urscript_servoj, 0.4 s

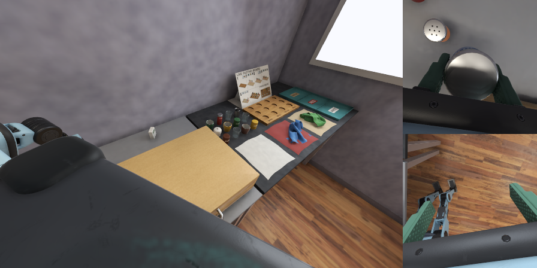R joints -15 128 26 93 124 -87 18, 410 -434 1237, 0 0 -100, 0 -100 0, 110. L joints 81 118 -99 111 72 -57 64, 179 683 967, 14 26 -95, 90 -45 1, 58. Torso joints 519. Base. Head 26 43. Camera 84 36 1448, 66 32 -68, 43 -90 0
servoj([-0.2704, 2.2259, 0.4545, 1.6318, 2.1676, -1.5129, 0.3204]) # right
rq_move(0) # right
servoj([1.4172, 2.0594, -1.7259, 1.9296, 1.2591, -0.9933, 1.1157]) # left
rq_move(120) # left
set_torso([0.519])
set_base([0.000, 0.000, 0.0000])
set_head([0.4494, 0.7513])

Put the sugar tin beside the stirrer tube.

servoj([-0.2555, 2.2218, 0.4546, 1.6361, 2.1659, -1.5183, 0.3225]) # right
servoj([1.4190, 2.2744, -1.8099, 1.9713, 1.2690, -0.9205, 1.0949]) # left
rq_move(143) # left
set_torso([0.517])
set_base([0.000, 0.000, 0.0001])
set_head([0.4480, 0.7520])
